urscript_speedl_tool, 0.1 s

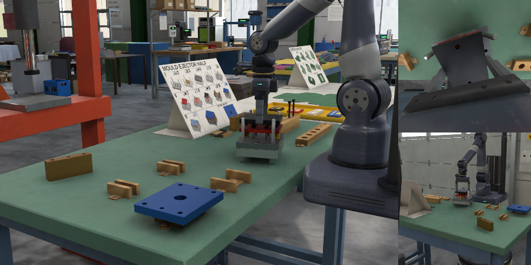R 190 270 1326, 0 100 0, 27 0 96, 96. Base. Camera 1252, 0 23 97, 100 1 0

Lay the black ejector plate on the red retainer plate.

speedl(in_tool([0.003, -0.001, 0.041, 0.00, 0.00, 0.00]), a=5)
rq_move(57)
set_base([0.000, 0.000, 0.00])
